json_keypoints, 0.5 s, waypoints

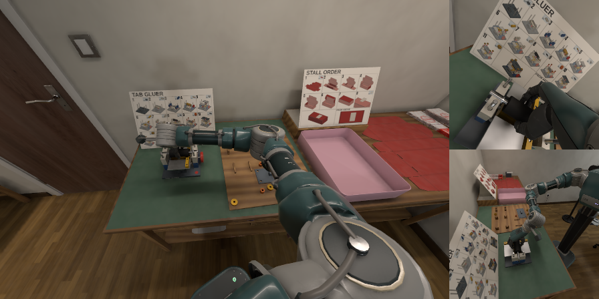R 638 -94 93, 1 2 -100, 90 -44 0, 35, tips 15 22 124, 24 71 126, 6 72 125, -11 43 56, -22 42 51. Base. Head -30 47. Camera 123 -43 620, 59 -34 -73, -50 -86 0
{"arm": {"points": [637.0, -96.4, 212.5, 613.3, -82.5, 92.5, 662.5, -106.4, 92.5], "thumb": [14.6, 21.8, 124.4], "index": [23.6, 71.4, 125.6], "middle": [5.9, 71.6, 125.1], "ring": [-10.5, 43.3, 55.6], "little": [-22.1, 41.7, 50.9]}, "base": [0.0, 0.0, 0.000], "head": [-0.527, 0.820]}

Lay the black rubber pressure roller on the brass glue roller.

{"arm": {"points": [636.7, -96.2, 211.7, 604.7, -78.5, 91.8, 670.2, -110.2, 91.7], "thumb": [14.6, 12.4, 124.4], "index": [23.6, 80.9, 125.6], "middle": [5.9, 81.0, 125.1], "ring": [-10.5, 42.3, 58.6], "little": [-22.1, 40.7, 53.9]}}
